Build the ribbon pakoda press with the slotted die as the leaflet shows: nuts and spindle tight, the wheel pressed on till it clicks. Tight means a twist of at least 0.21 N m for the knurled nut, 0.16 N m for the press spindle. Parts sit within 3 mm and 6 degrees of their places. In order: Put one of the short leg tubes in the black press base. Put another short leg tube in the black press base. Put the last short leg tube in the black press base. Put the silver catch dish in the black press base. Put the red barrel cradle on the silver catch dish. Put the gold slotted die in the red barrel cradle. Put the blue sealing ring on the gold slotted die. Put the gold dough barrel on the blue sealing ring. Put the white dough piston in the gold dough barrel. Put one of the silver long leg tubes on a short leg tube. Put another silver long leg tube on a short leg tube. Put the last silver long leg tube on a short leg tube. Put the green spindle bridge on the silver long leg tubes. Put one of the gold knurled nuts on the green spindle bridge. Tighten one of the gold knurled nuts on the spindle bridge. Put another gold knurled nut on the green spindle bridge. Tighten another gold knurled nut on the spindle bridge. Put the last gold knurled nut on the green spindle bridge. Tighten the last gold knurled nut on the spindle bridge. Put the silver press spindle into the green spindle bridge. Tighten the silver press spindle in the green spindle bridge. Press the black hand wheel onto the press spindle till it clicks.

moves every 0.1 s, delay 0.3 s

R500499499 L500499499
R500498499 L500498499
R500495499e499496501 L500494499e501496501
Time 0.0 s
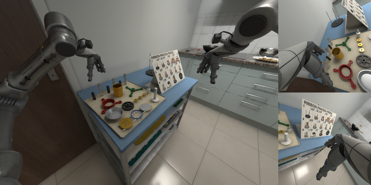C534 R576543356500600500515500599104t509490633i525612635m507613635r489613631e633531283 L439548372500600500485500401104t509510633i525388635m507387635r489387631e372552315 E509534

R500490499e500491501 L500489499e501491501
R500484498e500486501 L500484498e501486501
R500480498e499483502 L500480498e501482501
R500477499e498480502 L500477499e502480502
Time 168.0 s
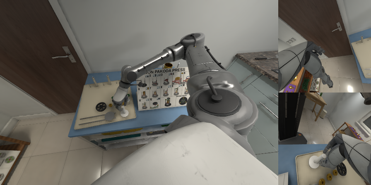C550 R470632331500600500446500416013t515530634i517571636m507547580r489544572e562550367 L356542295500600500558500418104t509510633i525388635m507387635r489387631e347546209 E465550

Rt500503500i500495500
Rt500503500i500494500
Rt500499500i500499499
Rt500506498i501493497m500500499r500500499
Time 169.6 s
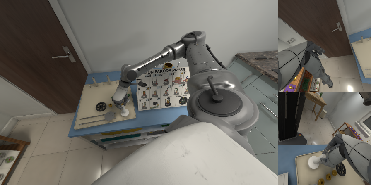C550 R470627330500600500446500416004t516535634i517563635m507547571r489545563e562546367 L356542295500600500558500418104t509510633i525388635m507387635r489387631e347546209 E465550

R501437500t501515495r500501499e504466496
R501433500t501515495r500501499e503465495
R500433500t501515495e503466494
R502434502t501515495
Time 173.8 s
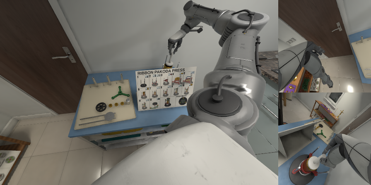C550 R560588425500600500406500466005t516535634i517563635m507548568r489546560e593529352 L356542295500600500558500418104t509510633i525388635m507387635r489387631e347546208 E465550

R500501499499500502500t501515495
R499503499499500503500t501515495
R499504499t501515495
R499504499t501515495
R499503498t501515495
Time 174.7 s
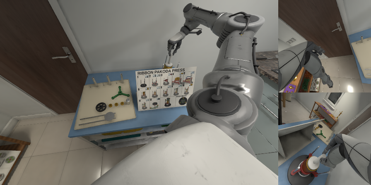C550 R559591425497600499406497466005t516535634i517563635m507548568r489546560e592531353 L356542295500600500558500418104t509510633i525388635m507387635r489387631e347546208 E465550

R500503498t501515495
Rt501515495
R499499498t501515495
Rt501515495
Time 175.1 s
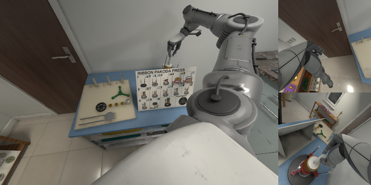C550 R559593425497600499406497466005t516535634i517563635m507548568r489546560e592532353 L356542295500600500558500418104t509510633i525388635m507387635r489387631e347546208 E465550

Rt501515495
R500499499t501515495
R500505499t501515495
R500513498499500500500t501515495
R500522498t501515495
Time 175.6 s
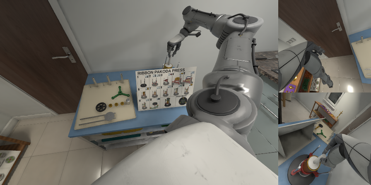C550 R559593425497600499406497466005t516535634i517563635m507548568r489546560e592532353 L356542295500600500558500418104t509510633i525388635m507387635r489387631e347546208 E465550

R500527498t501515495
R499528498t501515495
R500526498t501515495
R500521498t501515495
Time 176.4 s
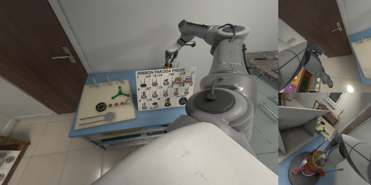C550 R559612425497600498406496466005t516535634i517563635m507548568r489546560e590541355 L356542295500600500558500418104t509510633i525388635m507387635r489387631e347546208 E465550

Rt501515495
Rt500512497i502488496
Rt500505499i501495499
Rt500499500i500501500
hold
Rt500499500i500501500
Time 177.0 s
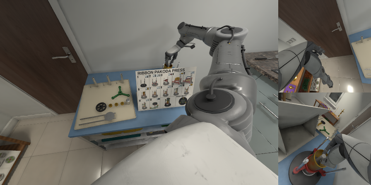C550 R559612425497600498406497466006t516534634i517564636m507548568r489546560e590541355 L356542295500600500558500418104t509510633i525388635m507387635r489387631e347546208 E465550

hold
Rt500498500i500502500
Rt499495500i499507500m500500502r500499503
R500499498t499494500i499507500m500497505r500499506
Rt499497500m500499507r500499506
Rm500500504r500499506
Rt500501500m500500503r500499505
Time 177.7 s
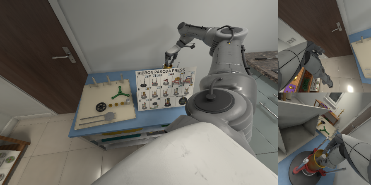C550 R559613425497600498406497466013t515530634i517569636m507548569r489546562e590541355 L356542295500600500558500418104t509510633i525388635m507387635r489387631e347546208 E465550

R500498499m500500502r500499504
R500490499m500500502e496495501
R498481498t500499500i500501499m500500502r500499501e498490500
R486478496501501500500t499495500i500505500m500500502
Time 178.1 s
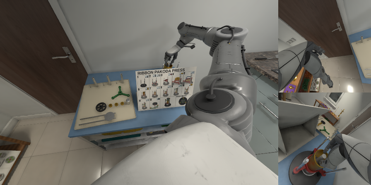C550 R559613425497600498406497466016t515528634i516573636m507547574r489544569e590541355 L356542295500600500558500418104t509510633i525388635m507387635r489387631e347546208 E465550

R472480494m500500502
R456488492500502500500m500500502
R445495491500504500500t500499500m500500502
R438501490500505500500m500500502e491497505
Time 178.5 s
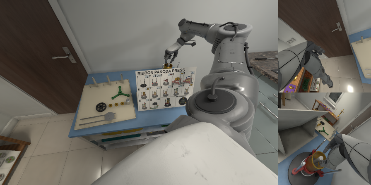C550 R555606425497600499406497467019t514526634i517576635m507546577r489543571e591536354 L356543295500600500558500418104t509510633i525388635m507387635r489387631e347547208 E465550

R437503489500505501500m500501502e487497507
R437503488500505501500
R437503489501506501500
R437503489501506500500
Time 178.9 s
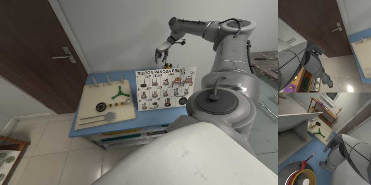C550 R532605421498600499404498472023t514524634i516578636m507546579r489543571e588534355 L356543296500600500558500418104t509510633i525388635m507387635r489387631e347547208 E465550

R437504489501507500500
R437504489501507501500e473502513
R437504489501507501500e468500514
R437503489501507500500
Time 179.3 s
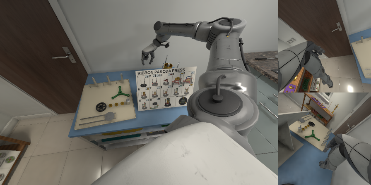C550 R505607417499600499402498480023t514524634i517578636m507547580r489543571e581535360 L356542295500600500558500418104t509510633i525388635m507387635r489387631e347546208 E465550

R437504489501508500500
R437504489501508500500
R437504490501507501500e454500511
R437504490501507501500
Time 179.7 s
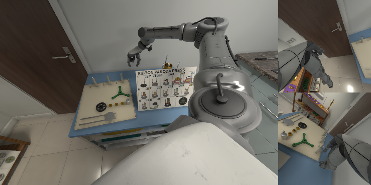C550 R478609413499600499400499491023t514524634i517578636m507547580r489543571e567536365 L356543295500600500558500418104t509510633i525388635m507387635r489387631e347546208 E465550

R438504490501507500500
R438504489501507500500
R437504490502507500500e443503501
R437504490502506500500e439505498
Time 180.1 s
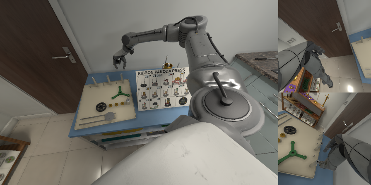C550 R452611409499600499400499502023t514524634i517578636m507547580r489543571e547536369 L356543295500600500558500418104t509510633i525388635m507387635r489387631e347546208 E465550

R438504490501505500500e438508494
R440505490501505501500e441510490
R443507490502504501500e442515487
R453510492502503500500e447518485
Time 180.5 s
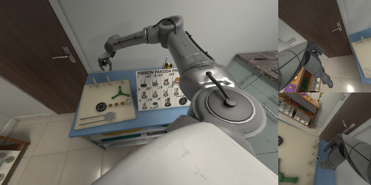C550 R425613405500600499401500510023t514524634i517578636m507547580r489543571e524537368 L357542295500600500558500418104t509510633i525388635m507387635r489387631e348546208 E465550

R464512494501502500500e456518484
R480514497
R494515499501501501500
R502510500
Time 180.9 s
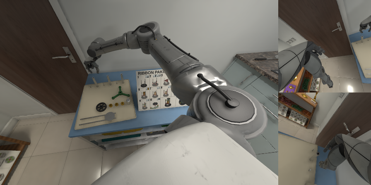C550 R403616401501600500401501515023t514524634i517578636m507547580r489543571e503542363 L357542295500600500558500418104t509510633i525388635m507387635r489387631e348546208 E465550

hold
hold
hold
hold
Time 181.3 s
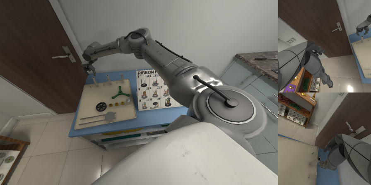C550 R399621401500600500401500516023t514524634i517578636m507547580r489543571e500545361 L357542295500600500558500418104t509510633i525388635m507387635r489387631e348546208 E465550

hold
R503499500
R504500500
hold
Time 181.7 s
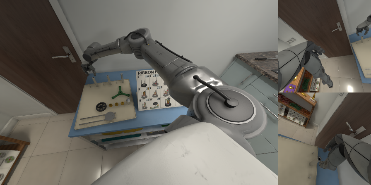C550 R399621401500600500401500516023t514524634i517578636m507547580r489543571e500545361 L357542295500600500558500418104t509510633i525388635m507387635r489387631e348546208 E465550

hold
R502500499
R502508499
R502516498
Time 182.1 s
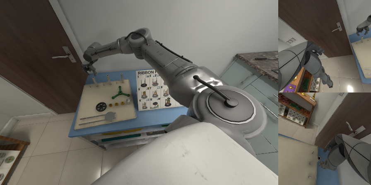C550 R399622401500600500401500516023t514524634i517578636m507547580r489543571e501545362 L357542295500600500558500418104t509510633i525388635m507387635r489387631e348546208 E465550

R502520497
R502517497
R503510498
hold
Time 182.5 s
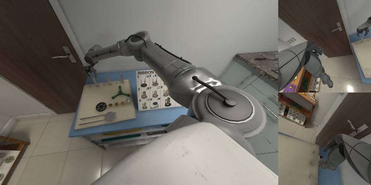C550 R399628401500600500401500516023t514524634i517578636m507547580r489543571e500549361 L357542295500600500558500418104t509510633i525388635m507387635r489387631e348546208 E465550

R502499499
Rt500501500i500497500
Rt501504500i500494499
hold
Rt501504500i500495500
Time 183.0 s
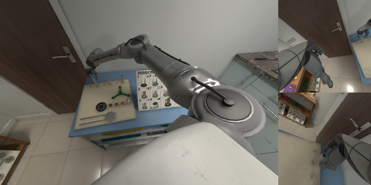C550 R399631400500600500401500516023t514524634i517578636m507547580r489543571e500551361 L357542295500600500558500418104t509510633i525388635m507387635r489387631e348546208 E465550

Rt501503500i500497500
Rt501503500i500497500
Rt501503500i500495500
Rt501503500i500496500
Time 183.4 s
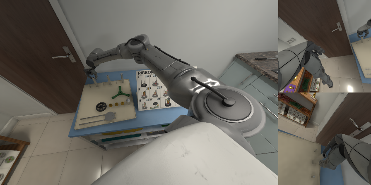C550 R399631400500600500401500516015t515528634i517572635m507547580r489543571e500551361 L357542295500600500558500418104t509510633i525388635m507387635r489387631e348546208 E465550

Rt501503500i500496500
Rt500503500i500495500
Rt500503500
Rt500503500i500497500
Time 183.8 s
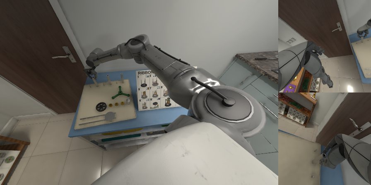C550 R399631400500600500401500516009t515532634i517567635m507547580r489543571e500551361 L357542295500600500558500418104t509510633i525388635m507387635r489387631e348546208 E465550

Rt500506499i501494498m500500499
Rt501514496i502486495m500500496r500500497
Rt502521493i504480492
Rt502521493m500500497r500500497
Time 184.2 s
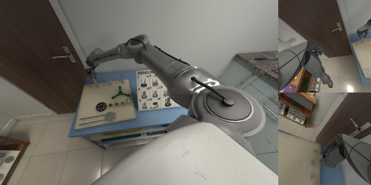C550 R399631400500600500401500516007t516533634i517565636m507547580r489543571e500551361 L357542295500600500558500418104t509510633i525388635m507387635r489387631e348546208 E465550

Rt502521493i504479492m500500497r500500497
Rt502521493m500500497r500500497
Rt502521493m500500497r500500497
R502497499t502521493m500500497r500501497
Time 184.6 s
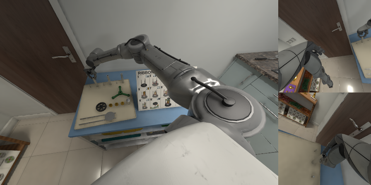C550 R399631400500600500401500516005t516535634i519563635m507548576r489543567e500551361 L357542295500600500558500418104t509510633i525388635m507387635r489387631e348546208 E465550

R502489499t502521493m500500497r500501497
R502478499t503521493m500500497r500501497
R504465499e503479502
R508456499t503521493m500501497r500501498e507472503
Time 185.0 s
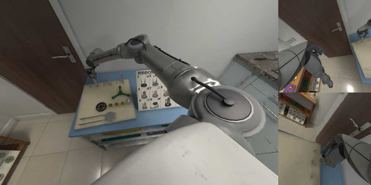C550 R399629400500600500401500517005t516534634i521563636m507548572r489544563e500550361 L357542295500600500558500418104t509510633i525388635m507387635r489387631e348546208 E465550

R520450500
R535451502
R549458505r499502499
R559469505e553476509
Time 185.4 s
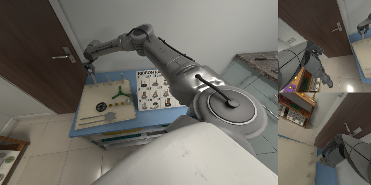C550 R403613401500600501401500517005t516535634i521563636m507548568r489545561e507538364 L357542295500600500558500418104t509510633i525388635m507387635r489387631e348546208 E465550

R564477505e556481506
R565482505e556485502
R565485506
R565485506t505521493
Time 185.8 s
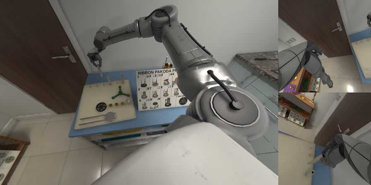C550 R425599403499600501401499517005t516535634i521563636m507549568r488547560e530526367 L357543295500600500558500418104t509510633i525388635m507387635r489387631e348546208 E465550

R565485505t506521493
R565485505t506521492e550493489
R566485505t506521492e548493486
R565485505t506521492e546496484
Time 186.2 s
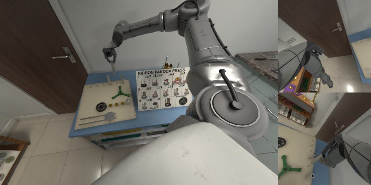C550 R452592406499600501401499517005t516535634i521563636m507549568r488547560e556522365 L357543295500600500558500418104t509510633i525388635m507387635r489387631e348546208 E465550

R565485505499501499500t506520493i500479491e543497482
R565485506t506520493e540497481
R565484506t507520493e537498480
R565484506t507521493i504480492e534498479
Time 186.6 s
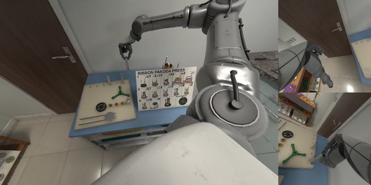C550 R480586408499600501402499517005t516535634i520564636m507549568r488547560e577518358 L356542295500600500558500418104t509510633i525388635m507387635r489387631e347546208 E465550

R565485505t507521493e530498479
R565485505499500499500t507520493
R564484505t507520493
R565484506t507520493
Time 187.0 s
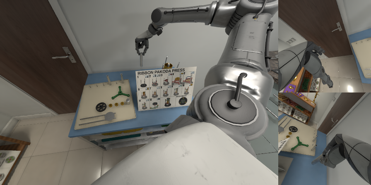C550 R507580411499600501402499518005t516535634i518564636m507549568r488547560e594517347 L356543295500600500558500418104t509510633i525388635m507387635r489387631e347547208 E465550

R564484505t507520493
R564484505t507520493
R565484505t507520493
R564485505t507520493
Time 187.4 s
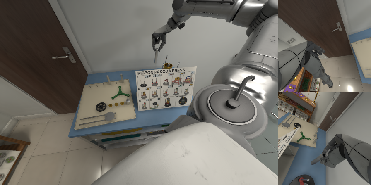C550 R534574414499600501402499518005t516535634i519564636m507549568r488547560e605517337 L356542296500600500558500418104t509510633i525388635m507387635r489387631e347547208 E465550

R563488505t508520493
R560492505t508520493
R549501504t508520493
R537511502t508520493
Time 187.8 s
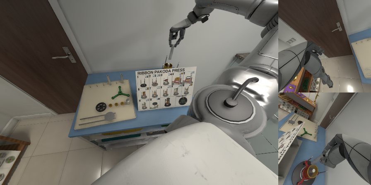C550 R561568416499600501402499518005t516535634i519564636m507549568r488547560e610516331 L356542296500600500558500418104t509510633i525388635m507387635r489387631e347547208 E465550

R520516500t508520493
R507515499t508520493
R501508499t508520493
R500502498500501499500t508520493
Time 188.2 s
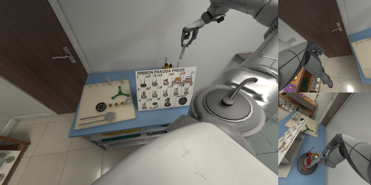C550 R577572418499600500402499517005t516535634i519564636m507549568r488547560e610517331 L356542296500600500558500418104t509510633i525388635m507387635r489387631e347547208 E465550

Rt508520493
Rt509520493
Rt509520493
Rt509520493
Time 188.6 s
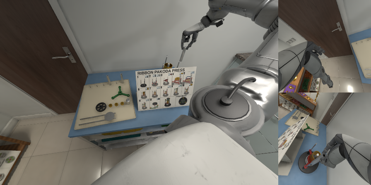C550 R577574418500600500402500518005t516535634i519564636m507549568r488547560e611517331 L356543296500600500558500418104t509510633i525388635m507387635r489387631e347547208 E465550

R499498498t509520493
R497498498t509520493
Rt509520493
Rt509520493
Rt509520493
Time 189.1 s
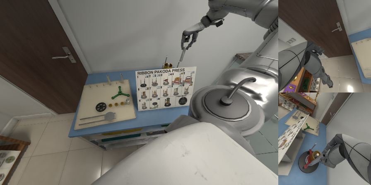C550 R577574418500600500402500518005t516535634i519564636m507549568r488547560e611517331 L356542296500600500558500418104t509510633i525388635m507387635r489387631e347547208 E465550

Rt509520493
R500499498500500501500t509520493
R500501499501500503500t510520493
R501503499501500504500t510520493
R501503499501500503500t510520493
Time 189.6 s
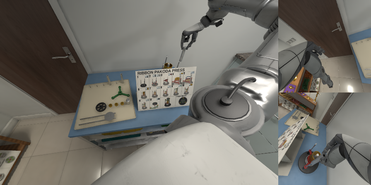C550 R576574418500600500402500518005t516535634i519564636m507549568r488547560e611517331 L356542296500600500558500418104t509510633i525388635m507387635r489387631e347547208 E465550

R501503499t510520493
R500503499t510520493
R499503499t510520493
R500503498t510520493
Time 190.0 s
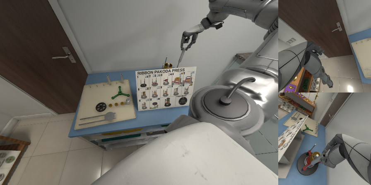C550 R577576418496600501402496518005t516535634i519564636m507549568r488547560e611518331 L356542296500600500558500418104t509510633i525388635m507387635r489387631e347547208 E465550

R500502498t510520493
R500502498t510520493
R499503498t511520493
R499502498t511520493
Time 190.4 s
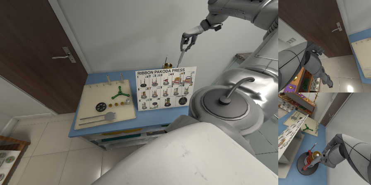C550 R577578418496600501402496518005t516535634i519564636m507549568r488547560e611518331 L356542296500600500558500418104t509510633i525388635m507387635r489387631e347547208 E465550

Rt511520493
Rt511520493i502479491
Rt511520493
Rt510520493
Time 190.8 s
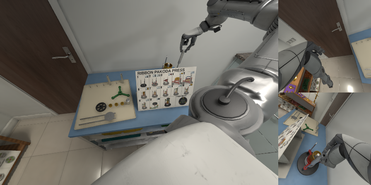C550 R577580418496600501402496518005t516535634i519564636m507549568r488547560e611518331 L356542296500600500558500418104t509510633i525388635m507387635r489387631e347547208 E465550

R500504499t509518495i503483494
R501513499499500500500t508516495i502485494
R501521499496499501500t508514496i502486495
R500524500492499502500t507513496i502486495e484507521
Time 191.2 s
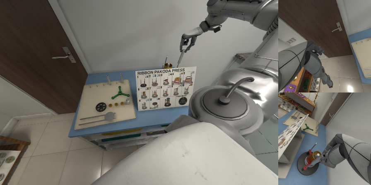C550 R577580418496600501402496518005t516535634i517564635m507549568r488547560e610518331 L356542296500600500558500418104t509510633i525388635m507387635r489387631e347547208 E465550

R499523501490500502500t507512497i502487496
R499521501490500501500t507511497
R500521500490499501500t506511497i502488496
R500521500490499502500t506511497
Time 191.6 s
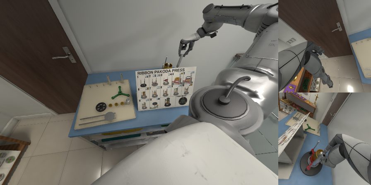C550 R577590418493599491402495518005t516535634i517564636m507549568r488547560e605521338 L356542296500600500558500418104t509510633i525388635m507387635r489387631e347547208 E465550

R500524500490500502500t506511497
R500529500492500501500t506510497e481529522
R500529499495500500500t506510497e488529515
R501523498497500500500t506510497e493523507
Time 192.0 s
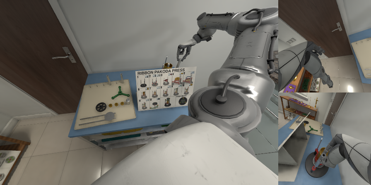C550 R577600419491597476402495518005t516535634i517565636m507549568r488547560e597528348 L356542296500600500558500418104t509510633i525388635m507387635r489387631e347547208 E465550

R500513498t506510497e497515503
Rt506510497e498507502
Rt506510498
Rt506510498
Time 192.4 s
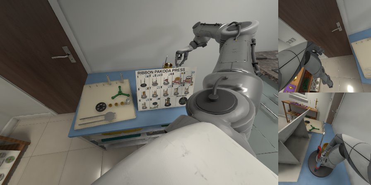C550 R577611418490595471402496518005t516535634i517564636m507549568r488547560e594538352 L356542295500600500558500418104t509510633i525388635m507387635r489387631e347546208 E465550

Rt506510498
Rt503505499i501494498
Rt500500499i500500501
Rt500499500i500501500
hold
Rt500499500i500500499
